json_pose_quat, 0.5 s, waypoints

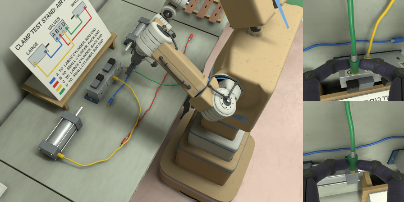R 459 -62 83, 35 13 -93, 7 98 16, 9, tips 0 -14 131, 0 12 131. L 458 125 82, 33 18 -93, -6 98 17, 9, tips 0 15 129, 0 -11 130. Base. Camera -13 847 1254, 23 -46 -86, -89 -46 1
{"right": {"position": [0.459, -0.062, 0.083], "rotation": [0.172, 0.048, 0.981, 0.076], "gripper": 0.009, "thumb": [0.000, -0.014, 0.131], "index": [0.000, 0.012, 0.131]}, "left": {"position": [0.458, 0.125, 0.082], "rotation": [0.169, -0.017, 0.981, 0.090], "gripper": 0.009, "thumb": [0.000, 0.015, 0.129], "index": [0.000, -0.011, 0.130]}, "base": [0.000, 0.000, 0.000]}

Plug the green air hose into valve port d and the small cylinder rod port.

{"right": {"position": [0.479, -0.063, 0.037], "rotation": [0.174, 0.016, 0.981, 0.087], "gripper": 0.000, "thumb": [0.000, 0.004, 0.118], "index": [0.000, -0.015, 0.109]}, "left": {"position": [0.479, 0.121, 0.031], "rotation": [0.174, 0.015, 0.981, 0.084], "gripper": 0.000, "thumb": [0.000, -0.004, 0.117], "index": [0.000, 0.017, 0.108]}}
